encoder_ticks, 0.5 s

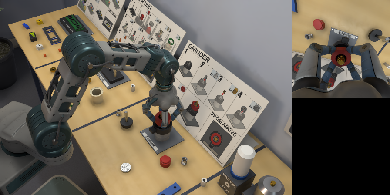R joints 82 -59 24 99 0 56 -67, 453 -320 915, 1 0 -100, 72 69 1, 52, tips 0 -35 157, 35 0 158, 0 35 158, -36 0 157. Torso joints 569. Base. Camera -222 -796 1845, 54 45 -71, 64 -77 0
2981,1377,2325,3175,2044,2688,1290,52,0,-35,157,35,0,158,0,35,158,-36,0,157,569,0,0,2048

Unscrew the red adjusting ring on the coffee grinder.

3032,1315,2351,3131,2050,2706,519,37,0,-17,150,9,-1,147,0,11,147,-10,-1,146,569,0,0,2048
